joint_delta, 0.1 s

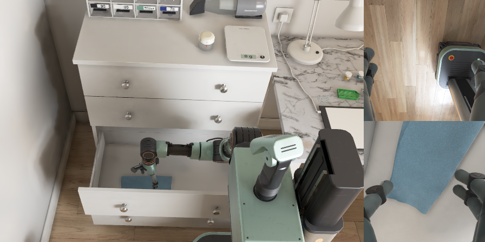R joints 0 29 98 29 -97 65, 419 -385 417, 0 1 -100, 49 -87 -1, 83, tips 0 -52 146, 12 48 147, -12 48 147. L joints -3 146 114 -37 68 -76, 410 362 853, 0 0 -100, 0 -100 0, 126, tips 0 75 145, 12 -74 147, -12 -74 147. Torso joints 370. Camera 332 583 2006, -3 -64 -77, -100 -1 4

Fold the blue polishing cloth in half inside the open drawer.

R570466429459493550486t500506500i500490500m500490500 L501499500500500500500
